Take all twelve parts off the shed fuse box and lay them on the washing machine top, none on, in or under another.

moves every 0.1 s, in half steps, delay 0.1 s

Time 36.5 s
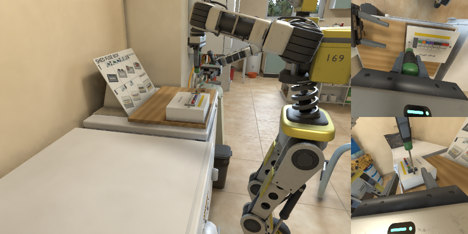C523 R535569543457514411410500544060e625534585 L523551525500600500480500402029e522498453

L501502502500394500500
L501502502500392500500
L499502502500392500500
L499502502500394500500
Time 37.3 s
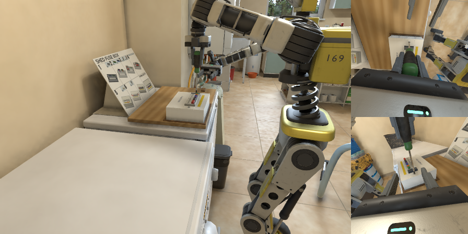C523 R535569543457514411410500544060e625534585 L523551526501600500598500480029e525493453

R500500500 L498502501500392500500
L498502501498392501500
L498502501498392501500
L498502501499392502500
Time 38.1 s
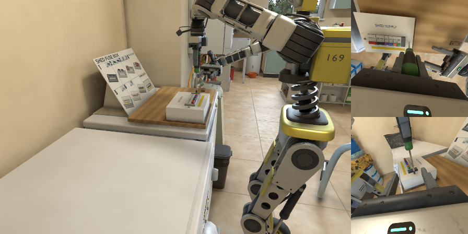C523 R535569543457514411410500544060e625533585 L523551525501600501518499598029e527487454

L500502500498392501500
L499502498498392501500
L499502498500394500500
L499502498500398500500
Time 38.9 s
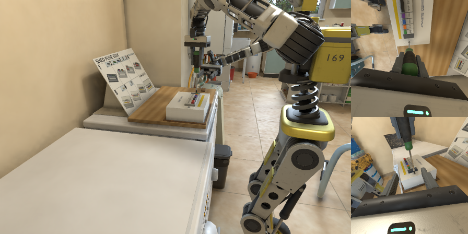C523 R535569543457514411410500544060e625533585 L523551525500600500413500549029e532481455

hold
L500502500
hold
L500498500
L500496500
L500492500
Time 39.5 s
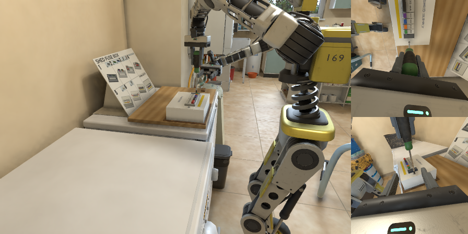C523 R535569543457514411410500544060e625533585 L523551525500600500412500548029e532481455

L500490500500504500500
L500492500500520500500
L498496501500542500500
L498498501500570500500
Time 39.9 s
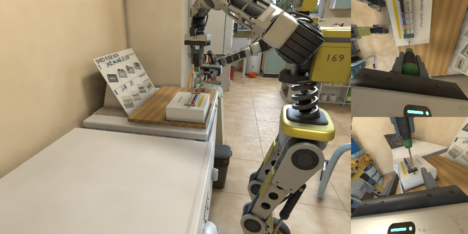C523 R535569543457514411410500544060e625533585 L523549525500600500421500561029e532481455

L498500501501594502500
L500500500501604502500
L501500502500606500500
L501500502500608500500
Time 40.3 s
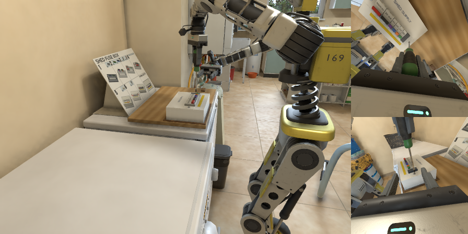C523 R535569543457514411410500544060e625533585 L523549525500600500481500598029e529485454

L501500502500608500500
L502500501500608500500
L501500502500608500500e496510499
L500500500500608500500
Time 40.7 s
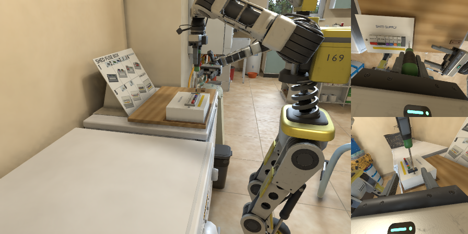C523 R535569543457514411410500544060e625533585 L523549526500600500557500582029e527488454

L502498499500608500500
L502498499500608500500
L502500499500608500500
L502500499500606500500
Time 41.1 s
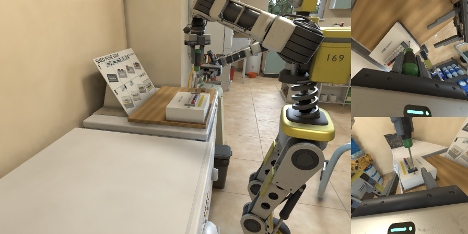C523 R535569543457514411410500544060e625534585 L523549526500600500596500527029e526490454

L502500499500606500500
L502500499500608500500
L499500498500608500500
L499500498500608500500
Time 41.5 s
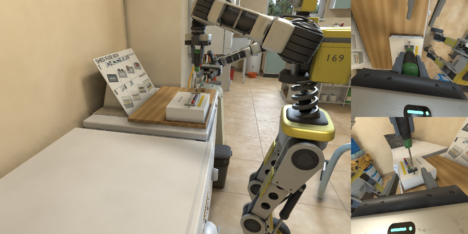C523 R535569543457514411410500544060e625534585 L523549525500600500581500442029e524494453

L499500498500608500500
L500500500500608500500
L500500500500608500500
L499500498500608500500e498504501
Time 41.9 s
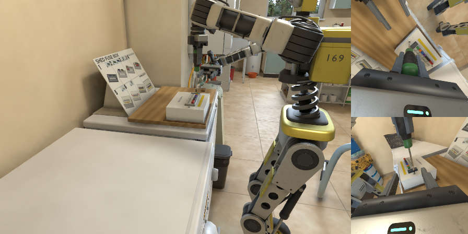C523 R535569543457514411410500544060e625534585 L523549525500600500516500401029e523497453

L499500498500604500500
L502500499500582500500
L502500499500558500500
L500504500500532500500
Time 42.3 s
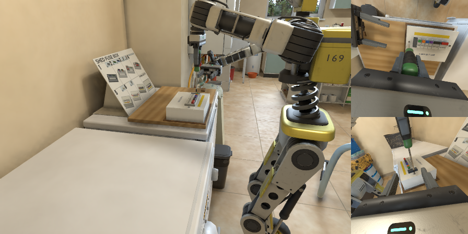C523 R535569543457514411410500544060e625534585 L523549525500600500456500410029e523498453

L499506498
L500508500
L500506500500496500500
L501504502500480500500
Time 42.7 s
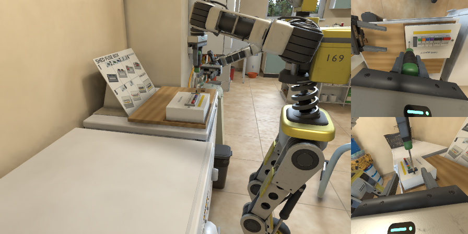C523 R535569543457514411410500544060e625534585 L523551525500600500452500412029e522498453

L500502500500458500500
L501500502500428500500
L501500502500406500500
L501500502500396500500
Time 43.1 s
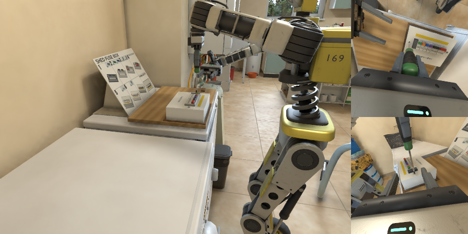C523 R535569543457514411410500544060e625534585 L523551525500600500499500400029e523497453

L501500502500392500500
L501500502500392500500
L501500502500392500500e506484500
L499500502500392500500
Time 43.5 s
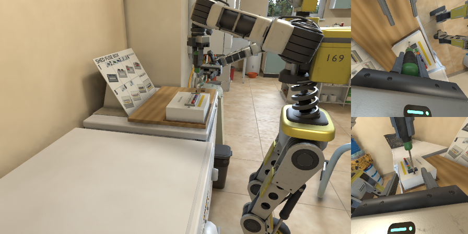C523 R535569543457514411410500544060e625534585 L524551525500600500570500429029e524495453

L499500502500392500500
L498500501500392500500
L498500501501392502500
L498500501501392502500
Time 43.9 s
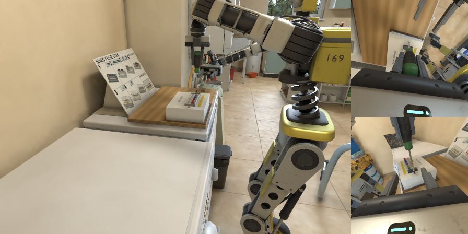C523 R535569543457514411410500544060e625534585 L523551526501600500600499500029e525493454

L498500501501392502500
L498500501500392500500
L498500501500394500500e511480501
L498500501501394502500
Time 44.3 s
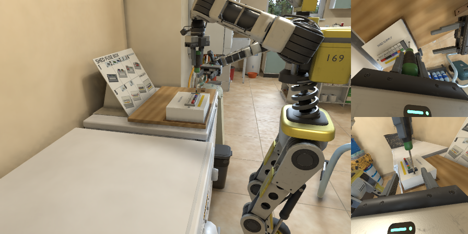C523 R535569543457514411410500544060e625534585 L523551526501600500570499571029e526490454

L500500500499392502500
L498500499500392500500
L498500499500392500500
L498500499500392500500
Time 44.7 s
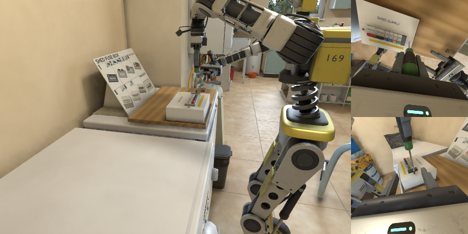C523 R535569543457514411410500544060e625534585 L523551525501600500499500600029e528486454

L499500498498392501500
L499500498498392501500
L501500498499396502500
L500500500499416502500
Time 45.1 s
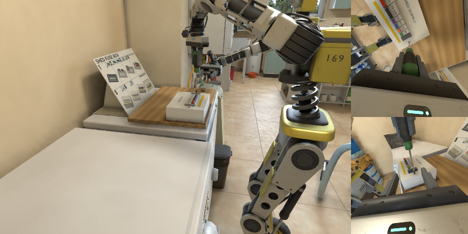C523 R535569543457514411410500544060e625534585 L523551525501600500435500576029e530484454

L500500500500442500500
L498500499500470500500
hold
hold
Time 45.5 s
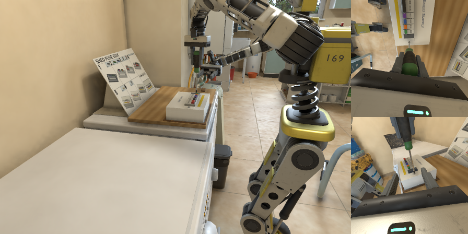C523 R535569543457514411410500544060e625534585 L523551525500600500412500548029e532482455

L500500500
hold
L500498500
L500494500
L500492500
L500490500
L500492500500510500500
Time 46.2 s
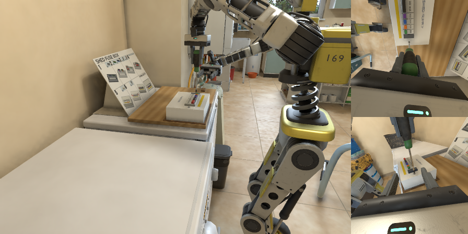C523 R535569543457514411410500544060e625534585 L523549525500600500412500548029e532481455

L500496500500528500500
L500500500500556500500
L500500500500584500500
L498500501500602500500
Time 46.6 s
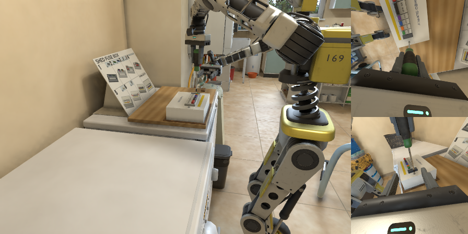C523 R535569543457514411410500544060e625534585 L523549525500600500431500572029e531482454

L499500502500606500500
L501500502500608500500
L502500501500608500500e494510500
L501498502500608500500
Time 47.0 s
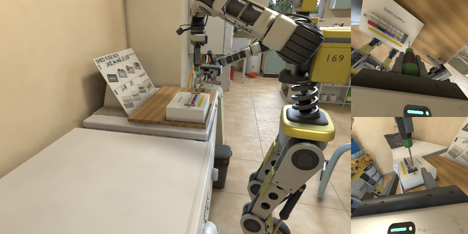C523 R535569543457514411410500544060e625534585 L523549525500600500511500599029e528486454

L501498502500608500500
L500500500500608500500
L502500499500606500500
L502500499500606500500
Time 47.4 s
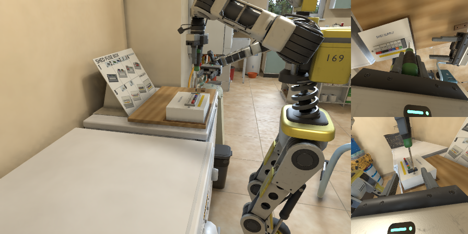C523 R535569543457514411410500544060e625534585 L523549526500600500578500562029e526489454

L502500501500608500500
L502500501500608500500
L502500499500608500500
L501500498500608500500
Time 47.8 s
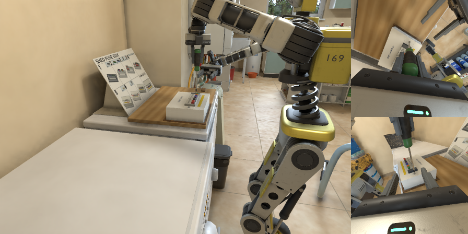C523 R535569543457514411410500544060e625534585 L523549526500600500599500488029e525493454

L499500498500608500500
L500500500500608500500
L500498500500608500500
L501498498500608500500e497502497
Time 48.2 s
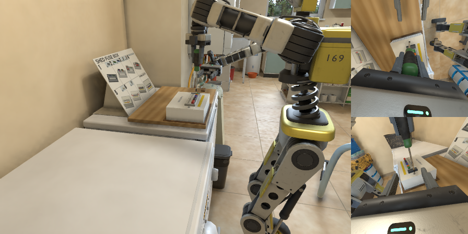C523 R535569543457514411410500544060e625534585 L523549526500600500561500420029e524495453

L501500498500606500500
L499500498500606500500
L499500498500608500500
L499500498500596500500
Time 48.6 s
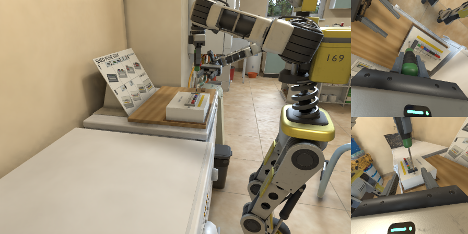C523 R535569543457514411410500544060e625534585 L523549525500600500486500401029e523497453

L500500500500572500500
L500502500498544501500
L500504500
L501508502500504500500
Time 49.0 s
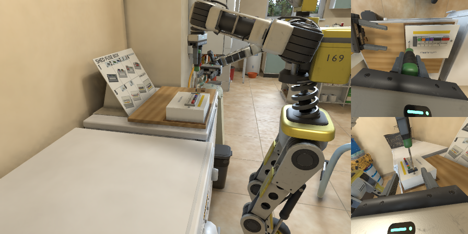C523 R535569543457514411410500544060e625534585 L523549525500600500452500412029e523498453

L500508500
L500506500500490500500
L500502500500470500500
L500502500500444500500
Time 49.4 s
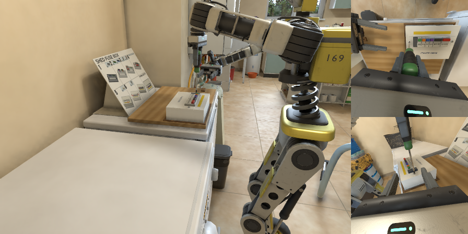C523 R535569543457514411410500544060e625534585 L523551525500600500457500410029e522499453

L500500500500416500500
L501500502500398500500
L501500502500394500500
L501500502500392500500
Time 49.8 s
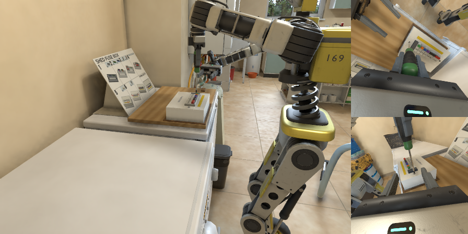C523 R535569543457514411410500544060e625534585 L523551525500600500518500402029e523497453

L501500502500392500500e506484500
L499500502500392500500
L499500502500392500500
L498500501500392500500
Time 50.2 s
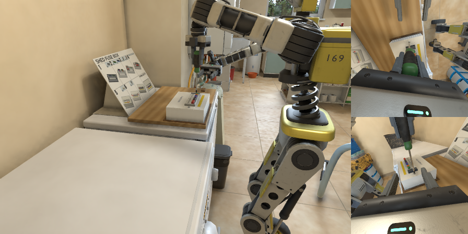C523 R535569543457514411410500544060e625534585 L523551526500600500588500453029e524494454

L500500500501392502500
L498500501501392502500
L498498501500394500500
L498498501500392500500
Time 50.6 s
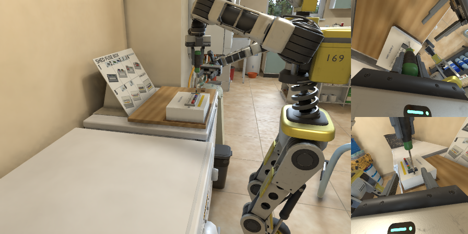C523 R535569543457514411410500544060e625534585 L523551526501600500596499529029e525492453

L498498501500392500500
L498498501501392502500e511478501
L498498501501392502500
L498498499500392500500
